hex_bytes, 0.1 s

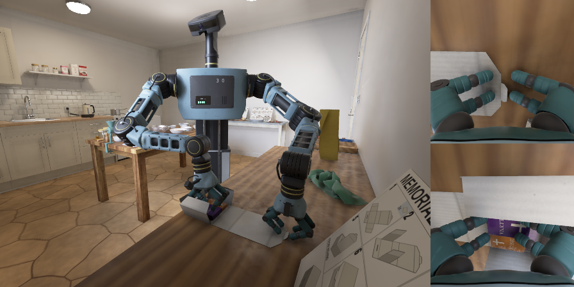R -19 356 592, 17 98 -11, -83 20 52, 39, tips 19 -28 112, 19 28 112, -19 28 112, -19 -28 112. L 207 383 497, -2 100 5, 85 4 -53, 23, tips 19 20 109, 19 -20 109, -19 -19 108, -19 20 109. Base. Camera 377, 0 21 98, 100 0 0

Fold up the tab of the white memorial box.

8008008008008008009B18008008008008008008008008008008008008097DC807800800800CB3800800800800800800800800800800800800800800800
